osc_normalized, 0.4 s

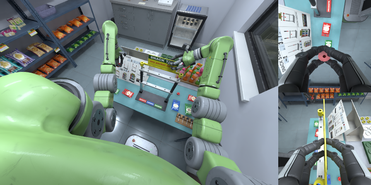R 625 25 476, 1 71 -71, 100 -1 0, 0, tips 19 -5 145, 18 7 146, -18 7 146, -18 -5 145. L 547 403 401, 0 1 -100, -100 0 0, 0, tips 19 1 146, 18 -6 146, -18 -7 145, -18 7 147. Base. Camera 98 29 917, 47 21 -86, 40 -92 0

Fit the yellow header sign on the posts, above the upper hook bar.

[0.002, -0.001, -0.040, 0.000, 0.000, 0.000, 1.00, 0.000, -0.006, 0.006, -0.006, 0.000, -0.008, 0.000, 0.000, 0.000, -0.006, 0.001, -0.002, 0.000, 0.000, 0.000, 0.000, 0.000, 0.000, 1.00, 0.000, 0.000, 0.000, 0.000, 0.000, 0.000, 0.000, 0.000, 0.000, 0.000, 0.000, 0.000, 0.000, 0.000, 0.000]
